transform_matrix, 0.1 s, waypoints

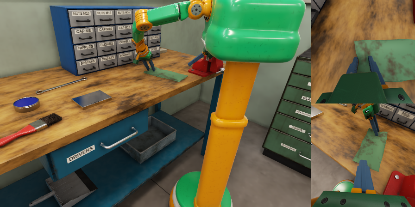R 221 144 979, 18 70 -69, 97 -25 1, 0. L 356 362 896, 46 -32 -83, -48 -87 7, 30. Camera -830 361 1293, 88 -3 -48, -1 -100 4
right matrix: 0.163 0.969 0.184 0.221 0.675 -0.245 0.696 0.144 0.720 0.011 -0.694 0.979; gripper: 0.000
left matrix: 0.742 -0.484 0.464 0.356 -0.368 -0.873 -0.320 0.362 0.560 0.066 -0.826 0.896; gripper: 0.030

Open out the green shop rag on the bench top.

right matrix: 0.156 0.973 0.172 0.221 0.682 -0.232 0.694 0.143 0.715 0.009 -0.699 0.979
left matrix: 0.745 -0.487 0.455 0.352 -0.366 -0.870 -0.332 0.353 0.558 0.080 -0.826 0.894; gripper: 0.020
